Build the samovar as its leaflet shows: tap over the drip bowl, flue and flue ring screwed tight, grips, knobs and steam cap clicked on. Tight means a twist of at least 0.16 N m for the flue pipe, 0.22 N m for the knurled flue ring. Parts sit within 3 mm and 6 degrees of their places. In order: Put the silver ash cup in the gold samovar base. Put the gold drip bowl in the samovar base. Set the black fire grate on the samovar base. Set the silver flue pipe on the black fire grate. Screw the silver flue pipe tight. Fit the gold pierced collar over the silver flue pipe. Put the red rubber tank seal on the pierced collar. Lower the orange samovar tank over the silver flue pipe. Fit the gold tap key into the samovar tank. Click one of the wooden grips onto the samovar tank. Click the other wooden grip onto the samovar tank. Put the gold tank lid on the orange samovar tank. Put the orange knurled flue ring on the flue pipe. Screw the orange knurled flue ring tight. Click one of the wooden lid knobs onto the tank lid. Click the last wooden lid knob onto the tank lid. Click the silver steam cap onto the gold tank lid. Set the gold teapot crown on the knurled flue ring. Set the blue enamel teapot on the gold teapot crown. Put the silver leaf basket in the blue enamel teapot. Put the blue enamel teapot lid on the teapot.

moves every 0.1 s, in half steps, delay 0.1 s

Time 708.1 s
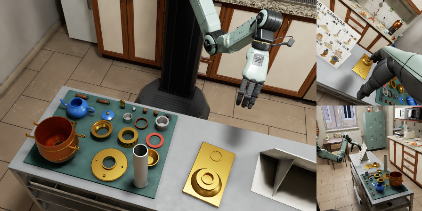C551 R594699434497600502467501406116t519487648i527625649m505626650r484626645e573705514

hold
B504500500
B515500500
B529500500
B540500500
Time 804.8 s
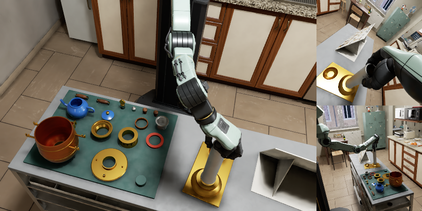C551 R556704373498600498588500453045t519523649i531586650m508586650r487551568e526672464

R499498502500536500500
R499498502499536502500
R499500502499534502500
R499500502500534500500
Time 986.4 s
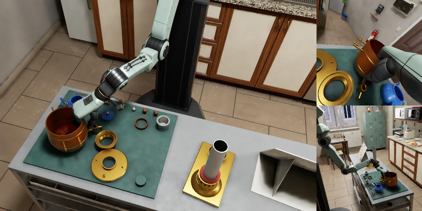C551 R433750425485599498408485463000t519543649i527562651m505563650r483567646e505718517

Rt504531487i498481492m501494497r501495498
Rt503531487i498480492
Rr500495498
Rr500496498
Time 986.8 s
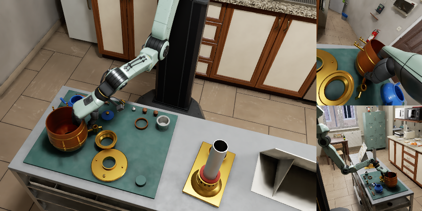C551 R434750425486599498408486463000t520545649i525561650m506561648r484566646e505718517

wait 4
R500496500
hold
hold
R502494501
R502492501
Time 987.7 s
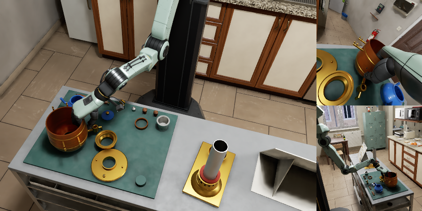C551 R433750425486599498408486463000t521544649i530561651m506561648r484566645e505718517

R502488501
R500486500
R500484500
R502484501
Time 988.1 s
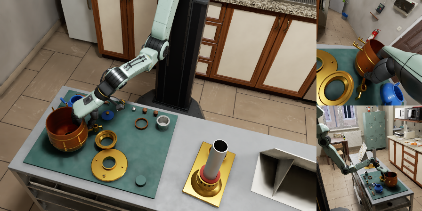C551 R433749425486599498408487463000t520544649i530561650m506561648r484566646e505718516

R504484501
R504478501
R502480501498500506500
R500484500
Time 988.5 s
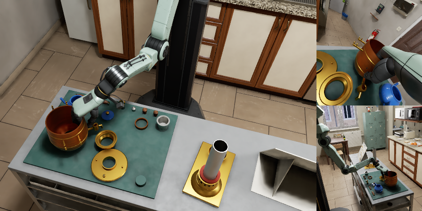C551 R434746425486599498408486463000t520544649i530561650m506561648r484566646e505717516

R499488502
R499486502
R500486500t503532486i496481491m500497498r501495498
R500486500
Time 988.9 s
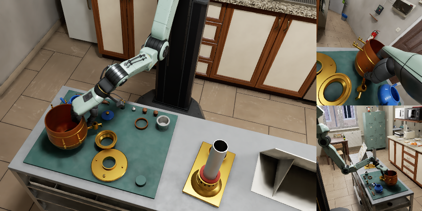C551 R434745425485599498408486463000t520544649i530561650m506561648r484566646e505717516

R500488500
R499488502t504532486i500482492m500497499
hold
hold
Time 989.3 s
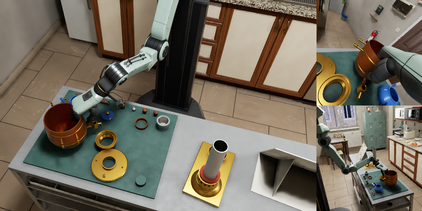C551 R433743425485599497408486463000t520544649i525561650m506561648r484566645e505717515

hold
R502494501
R502494501500500506500
hold
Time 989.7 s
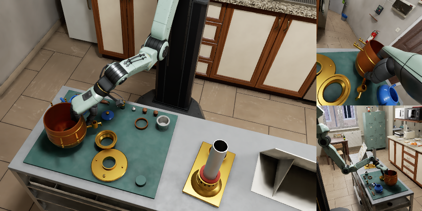C551 R433743425485599498408485463000t520544649i525561650m506561648r484566645e505717515

R503496503499500504500
hold
hold
hold
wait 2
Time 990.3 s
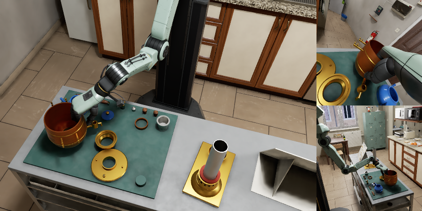C551 R434743425485599498409485463000t520544649i525561650m506561648r484566645e505717516

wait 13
R500490500
R500484500
R502478501
R501472503
R502464501
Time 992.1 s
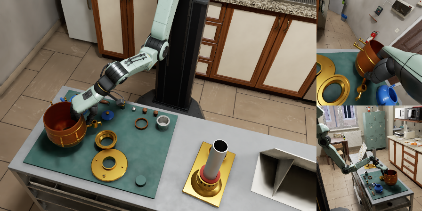C551 R434741425485599498409485463000t520544649i525561650m506561648r484566645e505717515

R503458499
R511458498499498502500
R521458495499496502500
R536458490499494504500
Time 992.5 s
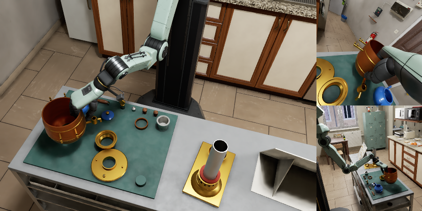C551 R435734425485599497409485462000t520545649i525561650m506561649r484566645e504716513

R547460484499492504500
R550464480499490504500t503532486i500482493
R549464482499490504500
R548464486499492502500
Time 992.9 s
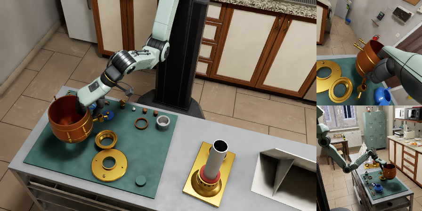C551 R444727421485599496411484457000t520545649i524562650m506561649r484566645e506715511

R547464488499492502500t503532486i503481492
R548464486499490502500
R552466486499490502500t502532486i501482493r500496498
R552466486499492504500i495486494
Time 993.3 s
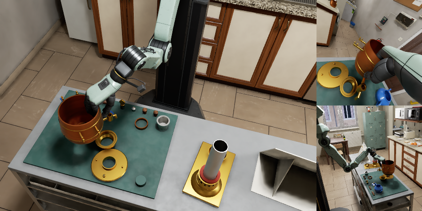C551 R454720418485599495414485451000t521544649i531561650m506561649r484566646e509714508

R551464485499492504500
R553464484499490502500i497484493
R554464482497490501500
R551464483497492501500
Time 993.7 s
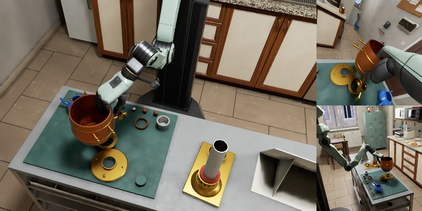C551 R466713414485599494418485445000t520544649i529562651m506561649r484566645e512713505

R551462485499492504500
R550462487499490504500
R550464487497490501500
R548466486497492501500
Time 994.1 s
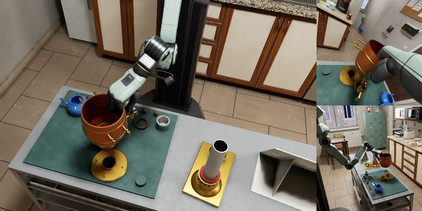C551 R478705410486599493422485439000t520544649i528562651m506561649r484566645e517710499

R548466486497492501500
R550464487499490502500
R548462486499490504500
R548462486497492503500
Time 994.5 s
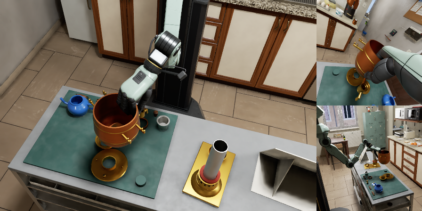C551 R488700407487599492426485434000t520544649i528562651m506561649r484566645e519708496

R549466489497492501500
R549464489497492501500
R550464487497490501500
R550464487497490503500
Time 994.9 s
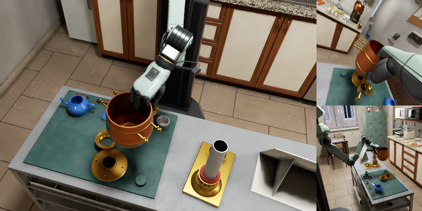C551 R499693404488599491430485430000t520544649i528562651m506561649r484566645e524705491

R551464485497492503500
R551464485497492501500
R551464485497490501500
R551466485497490501500
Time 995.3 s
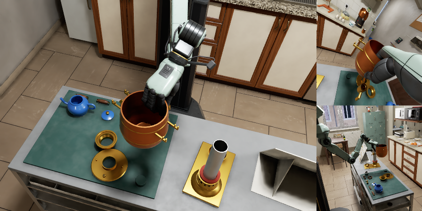C551 R510686400488599490435485425000t520545649i528562651m506561649r484566645e528700486

R551466485497490501500
R551464485497492503500
R548466486495492502500
R550470487496490500500t503533485i498483493
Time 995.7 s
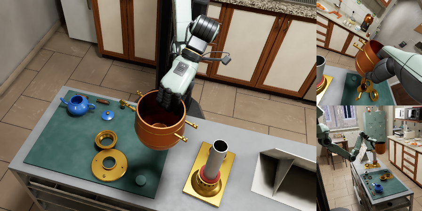C551 R521680396489599489441485421000t520545649i528562651m506561649r484566645e534695481

R553476490497490501500
R556482493497492503500
R560490495495492502500
R562492496496492500500
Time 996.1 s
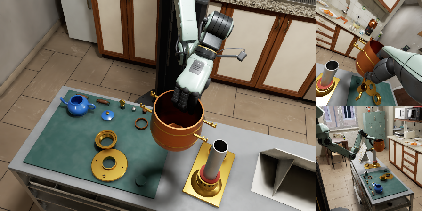C551 R534676393490599488447484417000t519545649i526562651m506561649r484566645e541692479

R562490496497492501500
R559490497497492501500
R555490497496492500500
R552492498495492502500
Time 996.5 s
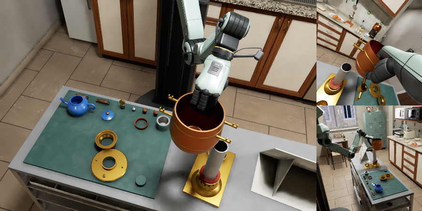C551 R548675391492599487452485414000t519545649i526562651m506561649r484566645e548690479

R549492501497492503500
R545494500497494501500
R539496498
R533498498
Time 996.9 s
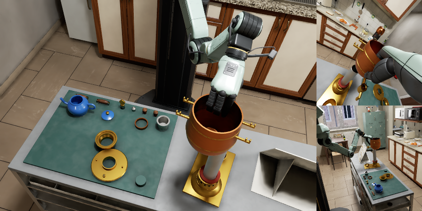C551 R557675391492599486456484412000t519545648i526562651m506561649r484566645e551689479

R527498497
R522498498
R517498500
R512496502
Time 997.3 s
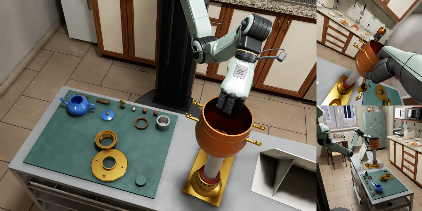C551 R564676389492599486456484412000t519545648i526562651m506561649r484566645e555688480

R507496503
R506494502
hold
R501494503t505532486
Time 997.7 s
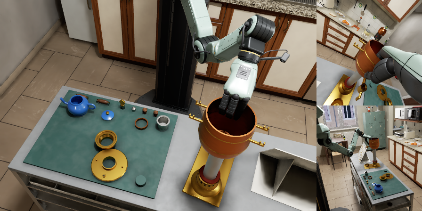C551 R566676389492599486456484411000t519545648i526562651m506561649r484566645e556688480

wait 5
R499494504
hold
hold
hold
hold
R501496503
hold
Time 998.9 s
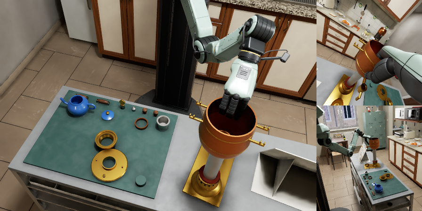C551 R566676390492599486456484411000t519545649i526562651m506561649r484566645e556688480

R501498503497498501500
R501498503
R501498503496500500500
R501496503
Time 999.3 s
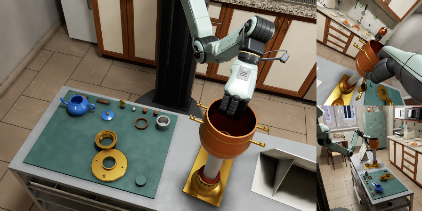C551 R567677390493599486457485411000t519545649i526562651m506561649r484566645e556688480

R501496503497500501500
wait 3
R499494502
R499496502
R499498502
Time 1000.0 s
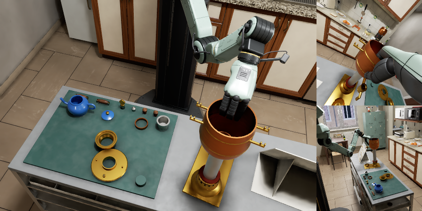C551 R567678390493599486457485411000t519545649i526562651m506561649r484566645e556689481

R499500502
R499498502
R499498502
R499498502
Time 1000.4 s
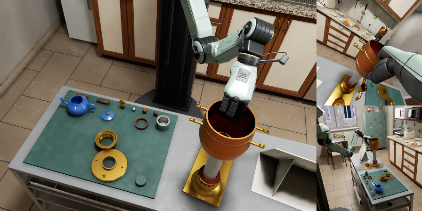C551 R567679390493599486457485411000t519545649i526562651m506561649r484566645e556689481

R499500502
R499500502
R499500502497500501500
R499502502
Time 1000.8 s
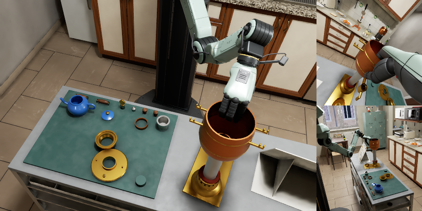C551 R567680390493599486457485411000t519545649i526562651m506561649r484566645e555690481

R499502502
hold
R499494502
hold
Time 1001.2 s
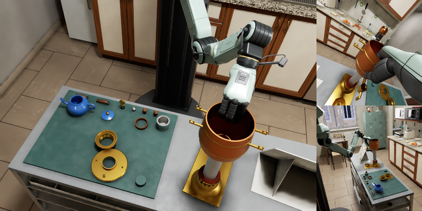C551 R567681390494599487457485411000t520545649i526562651m506561649r484566645e555690482

hold
R499496502
R499498502
R499504502
R499508502
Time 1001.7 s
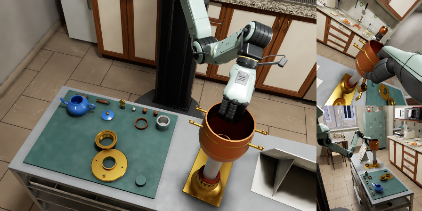C551 R567682390494599487457485411000t520545649i526562651m506561649r484566645e555691482

R499514502
R499516502
R499518502
R499520502
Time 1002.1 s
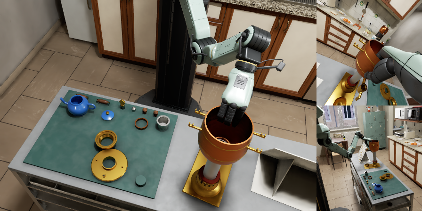C551 R567687390494599487457485411000t520545649i526562651m506561649r484566645e554693484

R499520504
R499518504
R499518504
R499520504
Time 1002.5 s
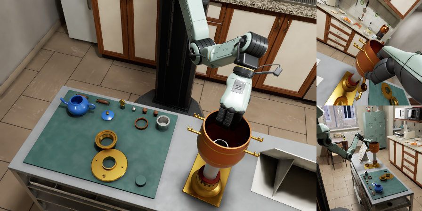C551 R567693390494599487457485411000t520545649i526562651m506561649r484566645e553696487

R499520504
R499520502
R500518500
R500518500
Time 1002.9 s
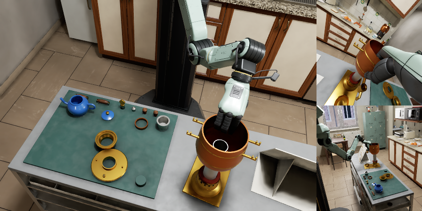C551 R567699390494599487457485411000t520545649i526562651m506561649r484566645e552699489

R500518500
R500520500
R500520500
R499522502
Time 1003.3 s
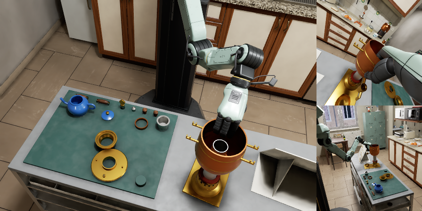C551 R567704389494599487457485411000t520545649i526562651m506561649r484566645e551701491

R500522504
R499522504
R499518502
R499516502
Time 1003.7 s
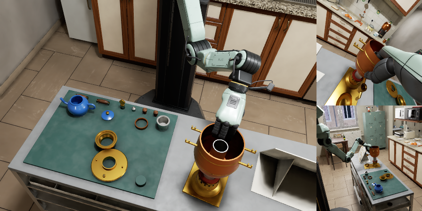C551 R567710390494599487457485411000t520545649i526562651m506561649r484566645e550703494

R499518502
R499518502
R497520501m500496497r500497499
R497520501
